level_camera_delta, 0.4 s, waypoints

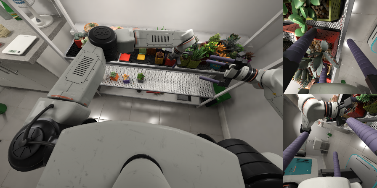R 351 398 347, -86 18 49, 52 33 79, 116. L 232 555 534, 5 94 34, 15 33 -93, 92. Camera 606, 0 91 41, 100 0 0

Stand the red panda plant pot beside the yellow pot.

R500500500500500500500 L499500501500500500515
